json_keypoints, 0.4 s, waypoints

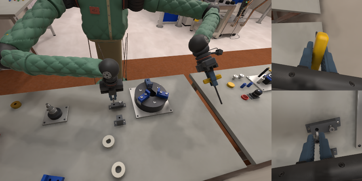R 707 66 89, 0 0 -100, -12 99 0, 12. L 757 568 231, 73 34 -60, 69 -28 67, 17. Camera 1131 113 648, -64 12 -76, 11 99 6
{"right": {"points": [707.1, 66.0, 208.7, 708.7, 50.6, 88.6, 705.0, 81.9, 88.7]}, "left": {"points": [670.3, 526.6, 302.4, 770.1, 562.7, 243.4, 744.6, 573.0, 218.3]}}

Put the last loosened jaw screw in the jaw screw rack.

{"right": {"points": [706.8, 65.3, 198.4, 708.0, 55.4, 78.4, 705.7, 75.3, 78.4]}, "left": {"points": [670.4, 527.1, 302.3, 764.4, 565.4, 237.4, 750.7, 570.9, 223.9]}}
